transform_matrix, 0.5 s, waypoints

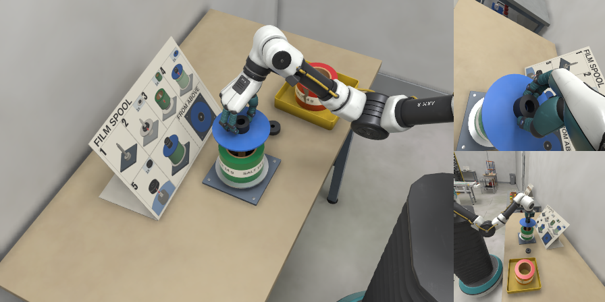R 542 -287 219, 0 0 -100, 69 72 0, 35, tips 15 21 124, 24 70 125, 6 72 125, -10 42 56, -22 42 51. Base. Camera 424 576 1251, 11 -60 -80, -99 -14 -3
matrix: -0.722 0.692 -0.002 0.542 0.692 0.722 0.000 -0.287 0.001 -0.002 -1.000 0.219; gripper: 0.035; thumb: 0.015 0.021 0.124; index: 0.024 0.070 0.125; middle: 0.006 0.072 0.125; ring: -0.010 0.042 0.056; little: -0.022 0.042 0.051
base: 0.000 0.000 0.000

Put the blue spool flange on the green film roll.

matrix: -0.722 0.692 -0.002 0.542 0.692 0.722 -0.001 -0.288 0.001 -0.002 -1.000 0.193; gripper: 0.020; thumb: 0.019 0.065 0.105; index: 0.021 0.047 0.117; middle: 0.005 0.049 0.115; little: -0.021 0.041 0.052
